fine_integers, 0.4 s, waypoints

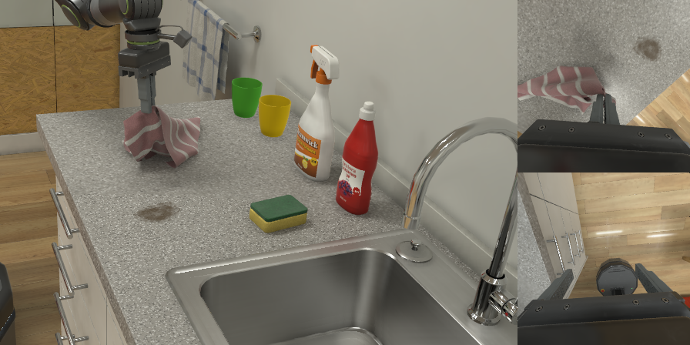R 612 114 1051, 0 0 -100, 0 -100 0, 110. L 632 480 1055, 10 6 -99, 62 -78 2, 2. Camera 1968 67 1643, -79 40 -46, 41 91 9
61242,11389,105082,31392,-9,-48,11000,63226,48032,105497,-29384,-10258,-1827,200

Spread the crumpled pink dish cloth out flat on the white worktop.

61197,11420,105105,31386,4,-48,11000,66279,45004,99337,-29213,-10468,-2277,402
